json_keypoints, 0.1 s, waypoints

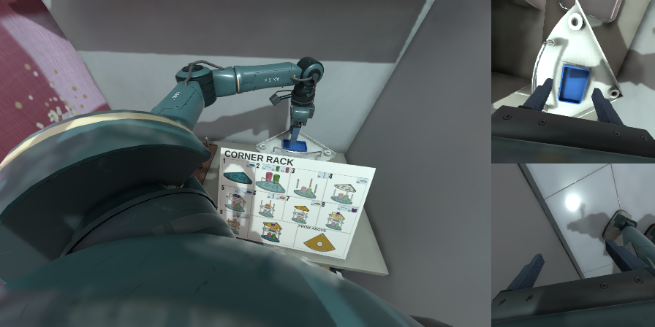R 32 -377 443, 1 -3 -100, -53 85 -3, 110. L 522 346 1024, 0 0 -100, 75 66 0, 70. Base. Head 52 46. Camera 80 63 1384, 43 55 -72, 78 -62 0
{"right": {"points": [30.7, -373.4, 563.1, 66.4, -432.0, 445.1, -2.1, -321.6, 441.1]}, "left": {"points": [521.8, 345.6, 1144.2, 555.6, 375.7, 1024.2, 488.0, 315.8, 1024.2]}, "base": [0.0, 0.0, 0.000], "head": [0.901, 0.801]}

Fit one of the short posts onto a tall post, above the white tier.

{"right": {"points": [30.3, -372.7, 563.0, 66.7, -431.3, 445.2, -2.6, -321.4, 440.9]}, "left": {"points": [504.7, 359.4, 1149.8, 525.2, 378.5, 1029.8, 484.0, 340.2, 1029.8]}, "base": [-0.7, -0.2, 0.000], "head": [0.895, 0.801]}
